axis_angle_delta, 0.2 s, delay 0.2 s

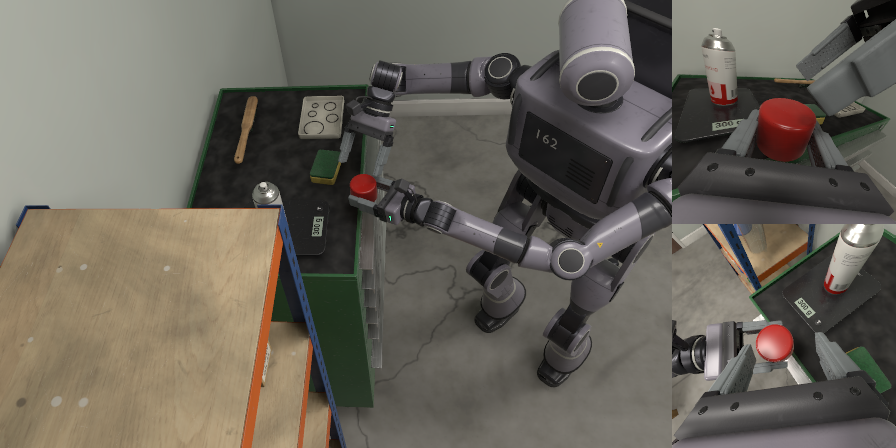R 481 -315 154, 60 18 -78, 29 -96 0, 84. L 499 -294 88, 27 -95 -13, -96 -27 -1, 64. Camera 1089 456 1211, -34 -51 -79, -75 65 -10

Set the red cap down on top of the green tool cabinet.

right position: -1.6 1.4 0.3; rotation: -0.27 0.94 -0.22 2.5
left position: 0.0 0.0 0.0; gripper: 5.4
